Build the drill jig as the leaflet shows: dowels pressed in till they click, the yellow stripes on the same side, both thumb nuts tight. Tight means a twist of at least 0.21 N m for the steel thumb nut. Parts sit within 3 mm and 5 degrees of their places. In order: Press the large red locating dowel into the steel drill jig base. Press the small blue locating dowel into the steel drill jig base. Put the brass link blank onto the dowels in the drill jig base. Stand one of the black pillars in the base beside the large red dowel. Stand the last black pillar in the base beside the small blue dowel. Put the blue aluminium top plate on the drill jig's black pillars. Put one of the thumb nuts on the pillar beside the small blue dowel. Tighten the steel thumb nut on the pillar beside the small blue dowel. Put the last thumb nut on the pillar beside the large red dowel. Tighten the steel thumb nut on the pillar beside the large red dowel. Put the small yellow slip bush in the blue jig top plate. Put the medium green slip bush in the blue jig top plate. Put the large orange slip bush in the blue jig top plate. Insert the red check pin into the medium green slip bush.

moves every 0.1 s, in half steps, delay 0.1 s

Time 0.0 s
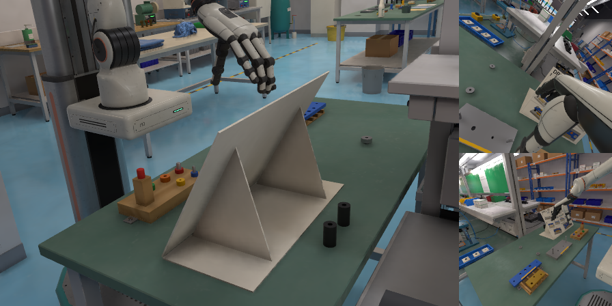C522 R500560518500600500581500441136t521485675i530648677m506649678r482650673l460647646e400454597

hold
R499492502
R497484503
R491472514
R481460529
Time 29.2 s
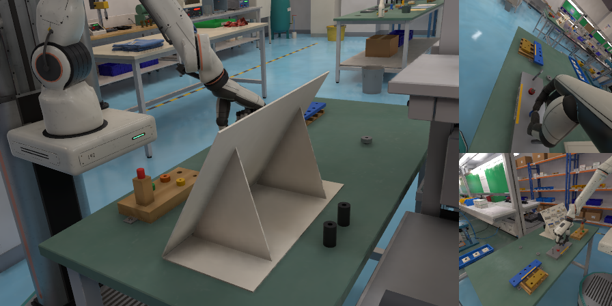C522 R495606534499600500583501556000t525553654i527577656m509564588r485561579l469559572e413458525

hold
hold
hold
R497502500
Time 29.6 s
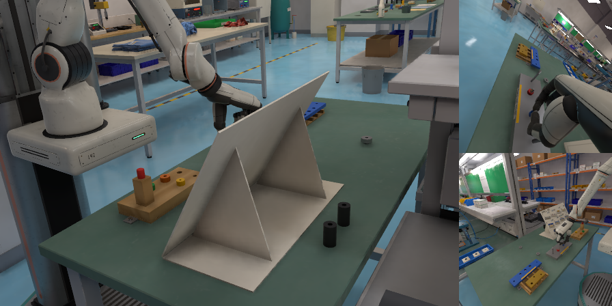C522 R495607534503600503582496557000t525553654i527577656m509564588r485561579l469559572e413458524

R497504500
R498508499
R498510499
R498508499
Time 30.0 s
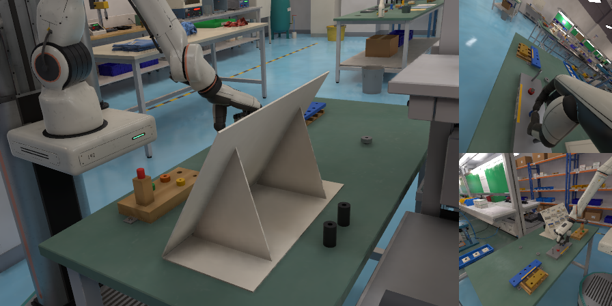C522 R495608534503600503582496556000t525553654i527577656m509564588r485561579l469559572e415459524

hold
R498504499
R497502497
R497498497
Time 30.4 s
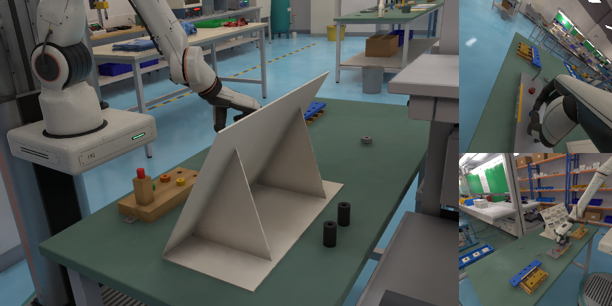C522 R495609534503600503582496556000t525553653i527577656m509564588r485561579l469559572e415459524

R498494499
R498492499
R498490499
hold
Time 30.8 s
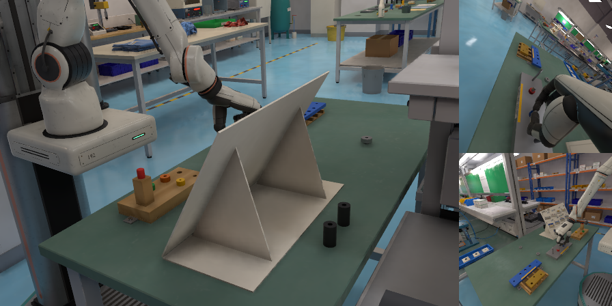C522 R495608534503600502582496557000t525553654i527577656m509564588r485561579l469559572e414459524

hold
Rt502509496i501490495
hold
Rt502507497i501493496
Rt500502499i501498499
Rt500500499i501501500
Rt500499499i500502499
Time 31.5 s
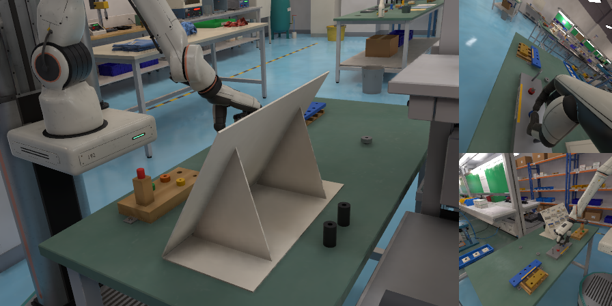C522 R495608534503600502582496557000t525552655i527578658m509564588r485561579l469559572e414458524

Rt500498499i500502499
Rt500498500i500502500
Rt500495500i499507500m500499503r500499502l500499502
Rt499494501i498508500m500499508r500500505
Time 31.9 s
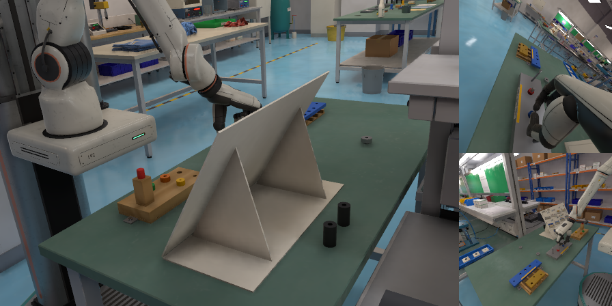C522 R495607534503600503582496557002t525550654i527582657m509564589r485561580l469559573e413458524

Rt499496501m500499508r500498505l501497507
Rm500500509r500497509l501499504
Rm500500508l501498507
Rm500499507r500501505l501499506
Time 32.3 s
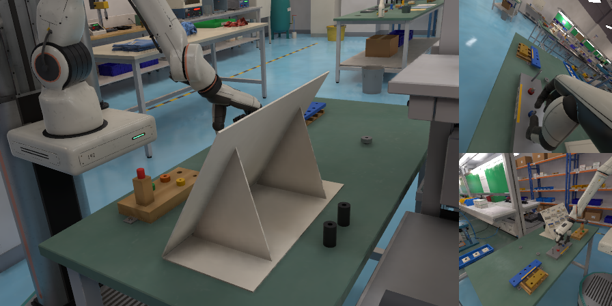C522 R495607534503600503582496557009t524545655i525588657m509562601r486557589l469557579e414458524

R498496499r500500503l501499505
R498490499m500500502r500500503
R498480499r500499502
R499466502
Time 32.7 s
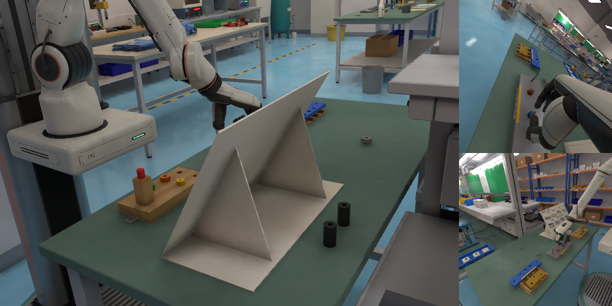C522 R495605534503600503582496557008t524545655i525588657m509562605r486558593l470555584e412458525

R502452510
R511452527
R521460543
R523476548
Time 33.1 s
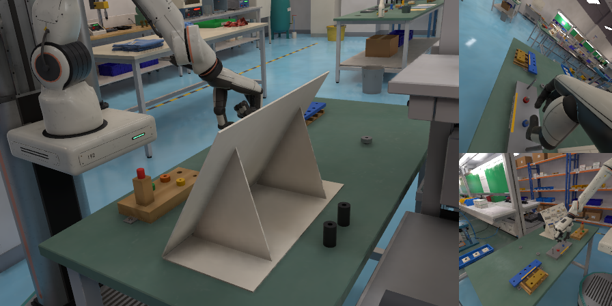C522 R498596539503600502583496556008t524545655i525588657m509562605r486557593l470555584e404456528

R523486545
R516494531
R509496518
R502498507
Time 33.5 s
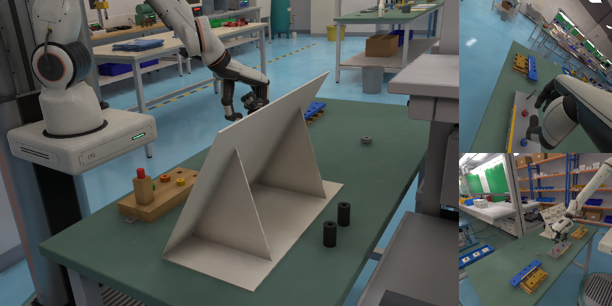C522 R502594547503600502582497556008t524545655i525588657m509562605r486557593l470555584e405456530

hold
hold
hold
hold
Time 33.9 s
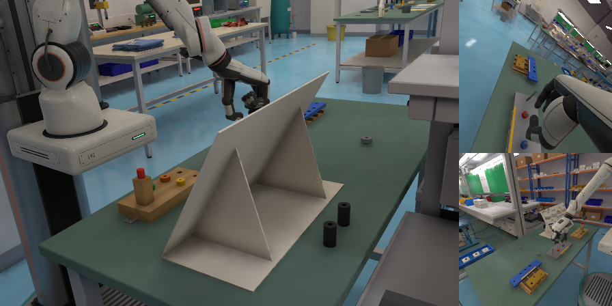C522 R502594547503600502582496556008t524545655i525588657m509562605r486557593l470555584e405456530

Rt500495505i499505506m499500506
Rt500480517i497525519m498502527
Rt499461522i504545521m497531559
Rt500454515i507545512m498577563
Rt499462503i506529501m500573539
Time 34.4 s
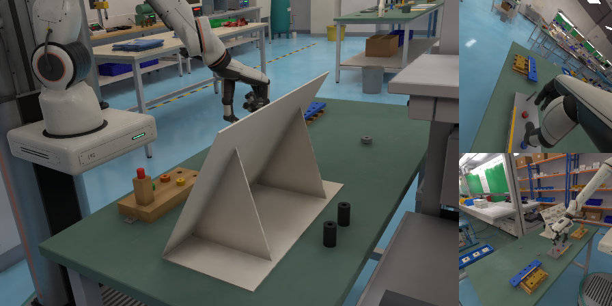C522 R502594547503600502582496556066t524515676i526627679m507577654r486557593l470555584e406456530

Rt498479497i504515497m503546510
Rt498490498i505511497m503521500
Ri505508497
Ri506505499
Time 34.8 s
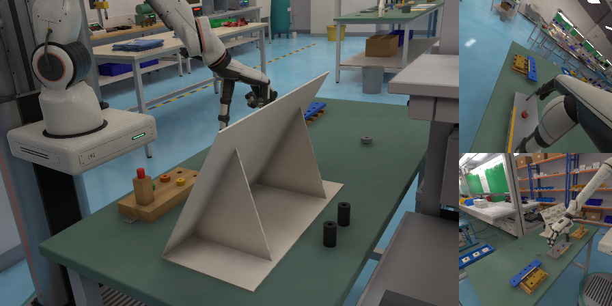C522 R502594547503600502583496556136t522485675i531649677m509645678r486557593l470555584e405456530

Ri505503499
R497498500t500508502i503500500m500497500
R504488501500500500500t500512502i499496502m500491500
R516478503499502502500t500513501m500488500
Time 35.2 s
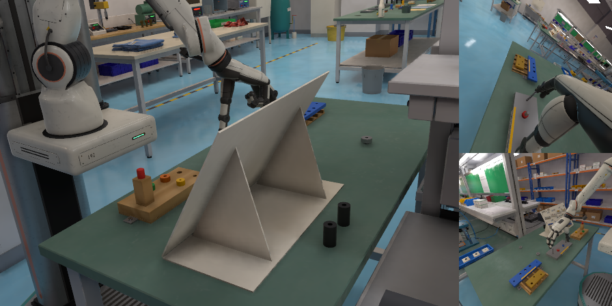C522 R503594547503600502583496556136t522489676i535652676m509647678r486557593l470555584e405456530

R539474512497508503500t499511500m500488500
R557474519495514506500t499509499m500488500
R555480522495516509500t500510500m500488500
R547484521496518507500t500512500m500488500
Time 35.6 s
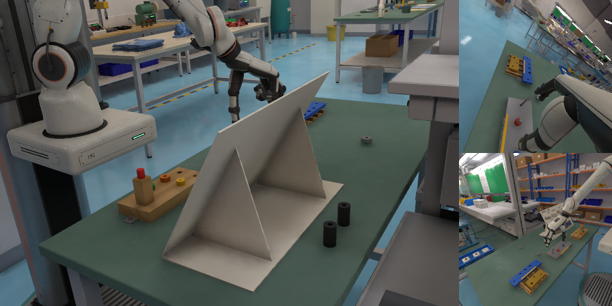C522 R512589550499600499587501550113t521504677i534647678m509630678r486557593l470555584e409457531

R540490520496520505500t500513500m500488500
R541490523496520505500t500511500m500488500
R541490526498520506500t500509500m500488500
R540490528498520506500t500508500m500495500
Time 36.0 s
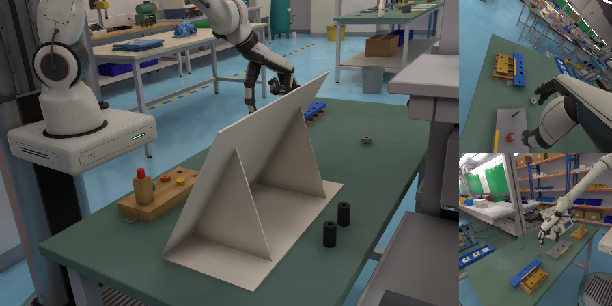C522 R522587555493600497593507536091t521519677i534647678m509614678r486557593l470555584e416459534

R538492529496520505500t500507500m500495500
R540494536496522505500t500497500i500498501m500498500
R541496542499524504500t500495500i500499500m500499500
R542496550499528504500t500501500i500494500m500498500
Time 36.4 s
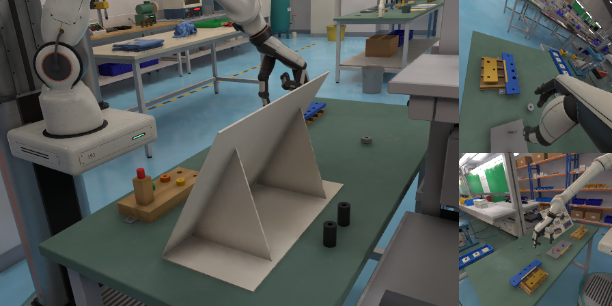C522 R531586562488599497597513521083t521523677i534646678m509608678r486557593l470555584e423462538

R541498560499532502500t500502500i500490500
R539500572498534499500i500488500
R527502577500534497500t500502500i500489500
R519504583498536493500i500489500
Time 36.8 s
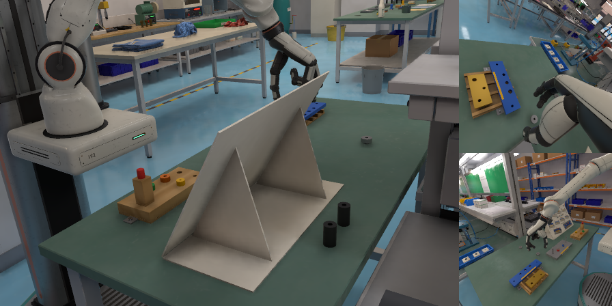C522 R540586577485599500599515496075t521524677i534633678m509607678r486557593l470555584e431467547

R511508584498536490500i500489500
R502512582497534487500t500502500i500489500
R493516580496532483500i500489500
R485520578494532485500i500488500
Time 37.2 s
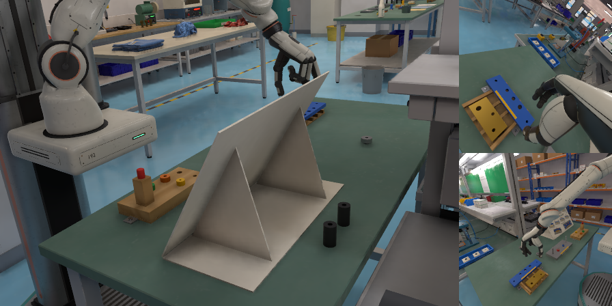C522 R543589595493600502595507469066t521526677i534619678m509606678r486557593l470555584e434473558

R479524576494532485500t500500499i500499500m500499500
R477532572492528485500t500507499i500499500m500496499r500500499l501500499
R476542560493520489500t499500500i500496500m500500499r500499500l500500501
R480544543497512495500t500499500i500495500m500501500r500500501
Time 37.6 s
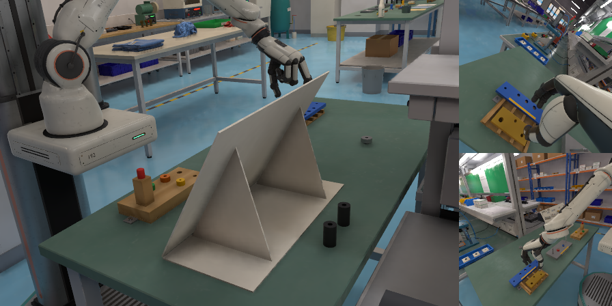C522 R540595612504600497586495449058t521530676i534613678m509604677r486557593l470555584e436481572

R488536521498506499500i500495500r500500501l500500501
R495522506500502500500
hold
R497500497
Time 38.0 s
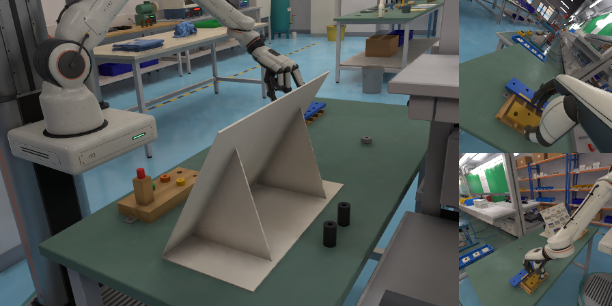C522 R538602616506600495583492445058t521527676i534607678m509606678r486557594l469555585e437485576

hold
hold
R498508499
R497518500
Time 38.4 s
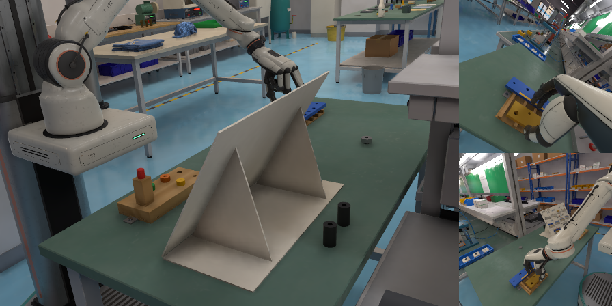C522 R538602616506600496583493445058t521527676i534607678m509606678r486557594l469555585e437485576

R497524500
R498524499
R498518499
R497510497
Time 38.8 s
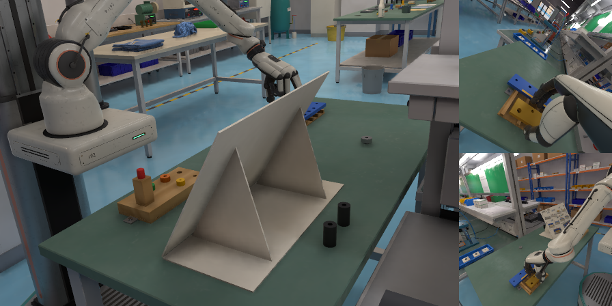C522 R538607616506600495583493445057t521527676i534607678m509605677r486557594l469555585e438487577

hold
R500504497m500503501
R500504497
Rt500504500i500494500m500497501
hold
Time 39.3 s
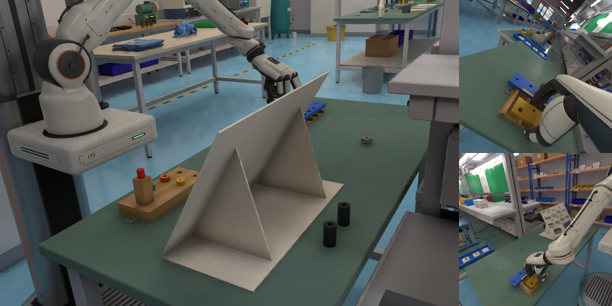C522 R538608616506600495583492445057t521527676i534606678m509604677r486557594l469555585e438487577

Ri500494500m500497501
Rt500503501i500494500m500496501
Rt500499500i500494499m500496500
Ri500494500m500495500
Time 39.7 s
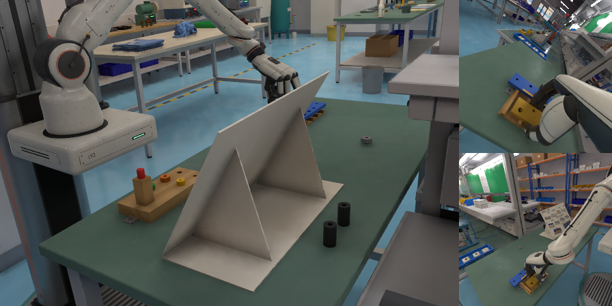C522 R538608616506600495584492446048t521530677i534597678m509600678r486557594l469555585e438487577

Ri500499500m500495500
Rm500495500
Rm500495500
Rm500495500
Rt500501500i500499500m501500500
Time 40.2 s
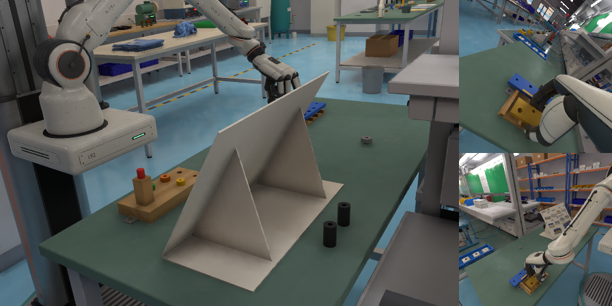C522 R538608616506600495584492446047t521529676i534596678m509597678r486557594l469555585e439487577

Rt501510499i499494499m500496499r500500498l501500498
Rt501520497i499490498m500492497r500500496l501501496
R496502499t502526494i498487496m499488496r500500496
R496500499r500500496l501501496
R496494499i498485496m499487496r500500496l501501496
R497484497r500501496
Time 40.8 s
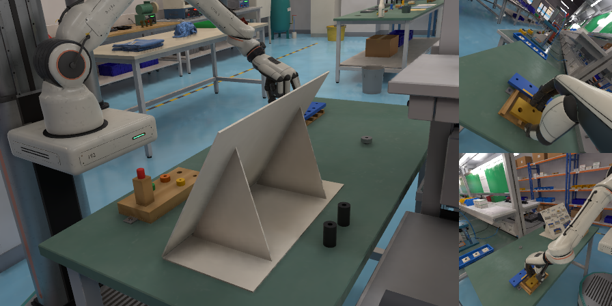C522 R538608616506600495584492446043t521532676i533596678m509596677r486557589l470557580e438487577

R497462495r500501496l500501497
R496432489t502525494r500501496l500501497
R486412473
R476412451r500501496l500501497
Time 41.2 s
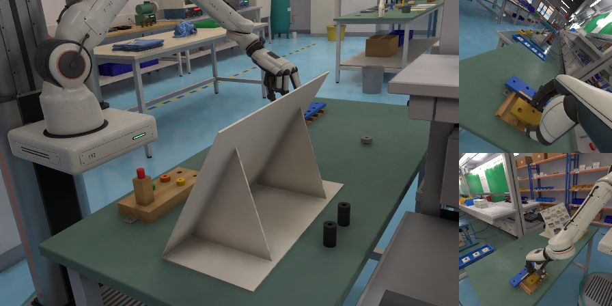C522 R537598614506600496583493445042t521531676i533595678m509595677r486558584l470558575e434480572

R467426431500500500500
R462442417
R459456409r499502498l500501499
R457468405
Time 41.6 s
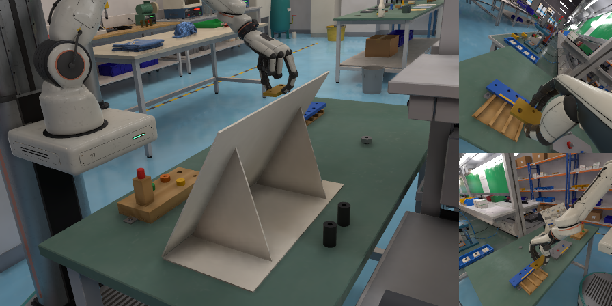C522 R530584598507600496584492446042t521531676i533595678m509595677r486559580l469559573e423466559

R454478402
R454484402
R452490401
R454498402
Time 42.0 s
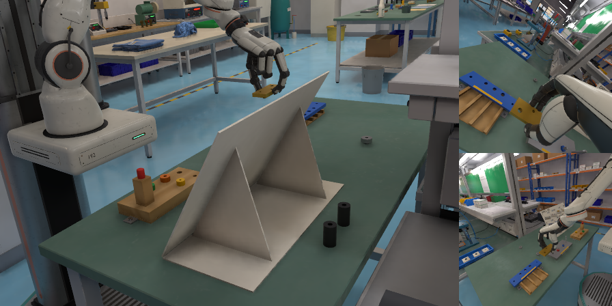C522 R520580577507600496584493446042t521531676i533595678m509595677r486560579l469560572e411459547

R454506402497502500500
R454512402
R456522406
R458534410
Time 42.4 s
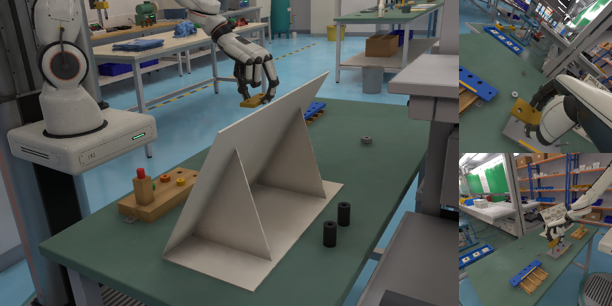C522 R510583556506600496584492446042t521531676i533594678m509595677r486560579l469560572e401455538

R465546427
R474554450
R486546473
R492534488
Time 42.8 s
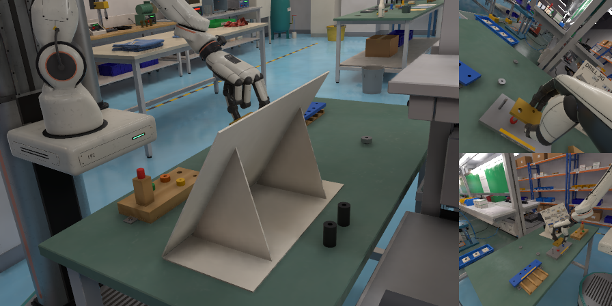C522 R503594542506600496584493446042t521531676i533594678m508595677r486560579l469560572e403456537

R497518497498500499500
hold
hold
hold
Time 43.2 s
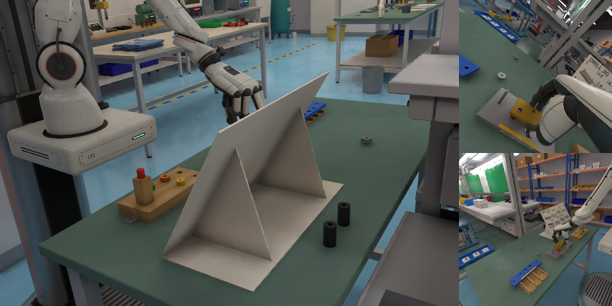C522 R502598541506600495584493446042t521531676i533594678m509595677r486560579l469560572e406456538

Rt501526494i499487497m500489497r500501500
hold
R498498499500500503500
hold
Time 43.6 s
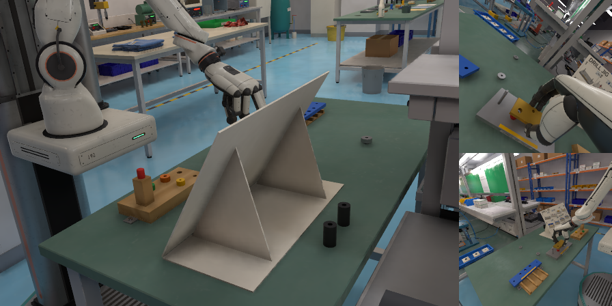C522 R502598541505600495584493445042t520531676i534594678m509595678r486561580l469560572e406456538

R500500497
R498500499
R498502499
R498502499
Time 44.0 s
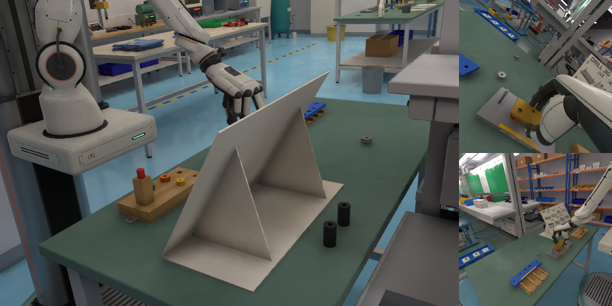C522 R502599541505600495584494446042t520531676i534594678m509595678r486561580l469560572e407456538

R498502499
R498500499
hold
hold
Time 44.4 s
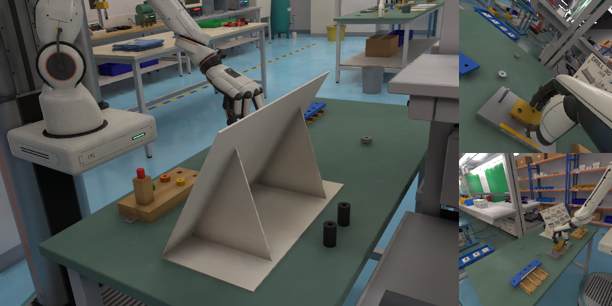C522 R502600541505600495584494445042t521531676i534594678m509595678r486561580l469560572e408457539

hold
R498500499
R498504499t503526494
R500506500
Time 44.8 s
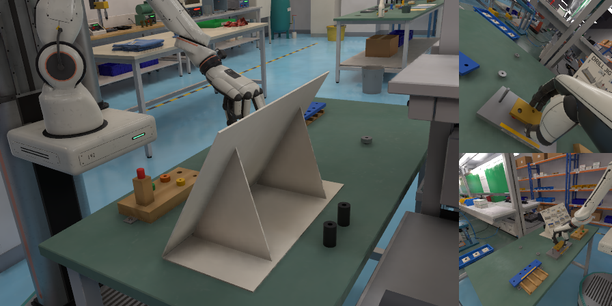C522 R502601541505600495584494445042t521531676i534594678m509595678r486561580l469560572e409457539

R500506500
R498504499
R498502499
R498500499
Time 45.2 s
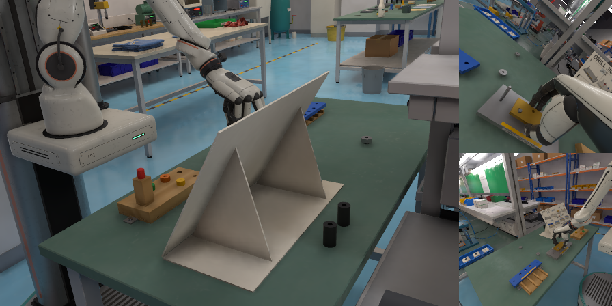C522 R502603541505600495584494446042t521531676i534594678m509595678r486561580l469560572e410457539

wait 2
R498500499t501513498i499493499m500494498
Rt500499500i500499500m500499500
Ri500501500m500501500
Rt500499500i500502500m500502500
Rt500499500i500502500m500502500
Rt500498500i500503500m500503500
Rt500493500i500511500m500510500r500499502l501497503
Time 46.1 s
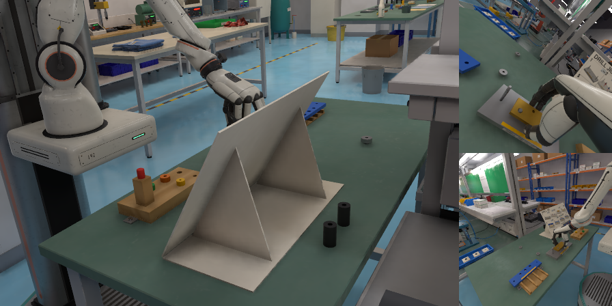C522 R502603541505600495584494446048t521528677i534597679m509597678r486561580l469560572e411457539

Rt500494500r500497509l500498504
Rt500498500r500499507l501497508
Rt500503500r500499504l500499505
R498492499i500500499r500500503
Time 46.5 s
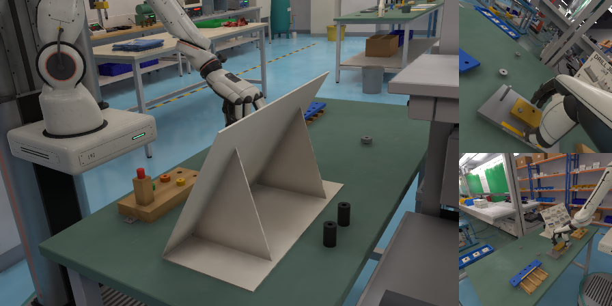C522 R502603541505600495584494446063t521523677i534607679m509607678r486559587l469557579e411457539

R498482499l501500502
R498472496t500506500i500492500m500494500r500499506l501499505
R497468487502502501500t500511500i500488500m500488500l501499504
R497462469502504504500t500512500i499488500m500488500
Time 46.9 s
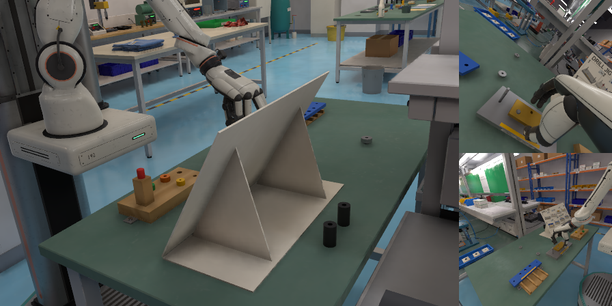C522 R502598540505600496583494445048t521531677i534600678m509601678r486557593l469555584e406456538

R495456446502504507500t500505500i499494500m500494500
R493446430502506507500t500503500i500497500m500497500
R496438424502508507500m500498499
R500430419502508507500t501509498i500495499m500495498r500500498l501500498
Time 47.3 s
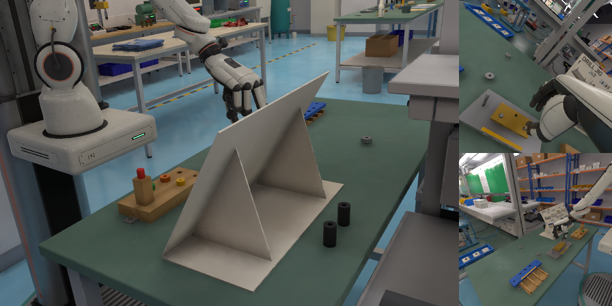C522 R501589528500600497581498442035t521537677i534594678m509594678r486557594l470555584e395454533

R504428417502508507500t500501500i500499500m500499500r500500501l501500500
R505428416502508507500t500500501i500501500m500501500r500500501
R508430418503506505500t500498501m500502501l500500501
R514428418503506505500
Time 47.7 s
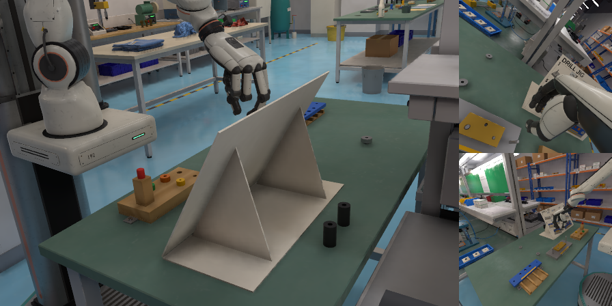C522 R502573510496600501578504437032t521540677i534592678m509592678r486557594l470555584e387454531

R518428419502506507500
R520428420502508507500
R521428424503508505500
R523428425503508503500
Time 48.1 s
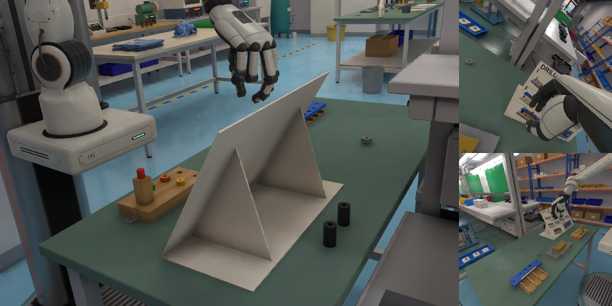C522 R506557492491600505574510433032t522540677i534593678m509593678r486557594l470555585e390454530

R526430425503506503500
R528432422505506504500
R532438420505508504500
R535446414505510504500
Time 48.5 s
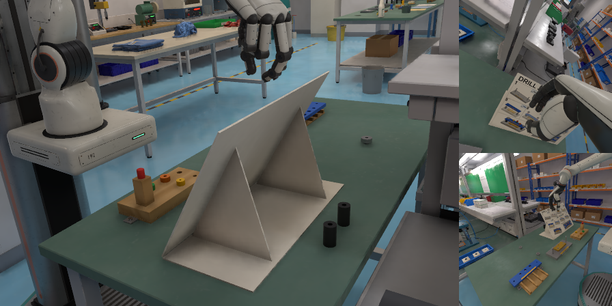C522 R513542476489599510570515430032t522540677i534593678m509593678r486557594l470555585e400455526

R537456408505510504500
R538468404506510502500
R539484403507510501500
R538498401507510501500
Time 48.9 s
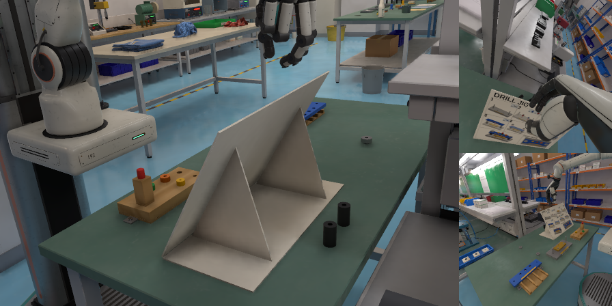C522 R521534455487598516563521425032t522540677i534593678m509593678r486557594l470555585e416461515

R536514403506510502500
R532530405506510502500
R527546411506510502500
R521562419504510501500
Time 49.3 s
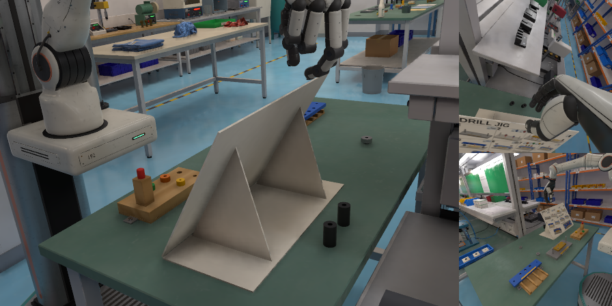C522 R529538434486596523557527422032t522540677i534593678m509593678r486557594l470555585e432474499

R513576431504508501500
R508588444503508500500
R503598456503508500500
R500600474
